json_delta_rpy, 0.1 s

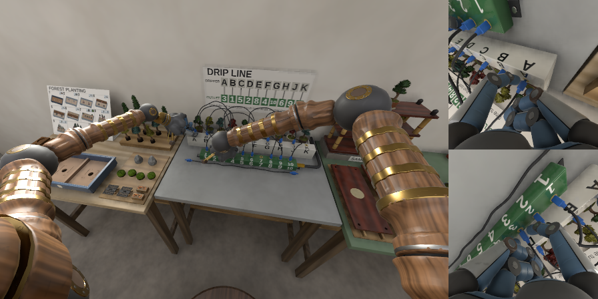R 784 121 60, 64 6 -77, 77 -2 64, 0, tips 0 33 125, 22 1 178, 0 -27 67, -22 0 174. L 884 319 93, 51 -51 -69, -48 49 -73, 0, tips 0 -33 125, 22 0 179, 0 27 67, -22 0 178. Base. Camera 119 17 700, 72 11 -68, 16 -99 0

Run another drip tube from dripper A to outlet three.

{"right": {"ring": {"ring_x": -0.1, "ring_y": 0.9, "ring_z": 0.8}}}
